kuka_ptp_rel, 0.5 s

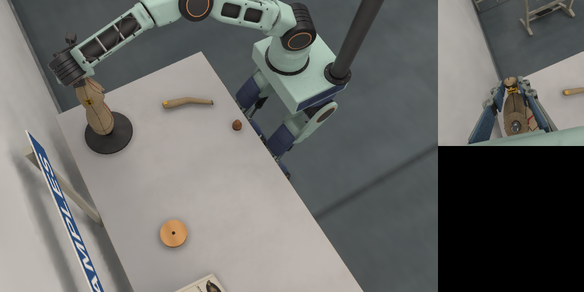R joints 18 55 31 52 -62 89 -71, 658 -231 323, -8 -61 -79, -99 15 -1, 32. Torso joints 350. Base. Camera 645 615 1344, -21 -36 -91, -88 48 1

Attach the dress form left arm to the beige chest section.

PTP_REL {A1 -0.04, A2 0.13, A3 -0.07, A4 0.11, A5 -0.01, A6 -0.16, A7 0.18}
GRIP(22.3)
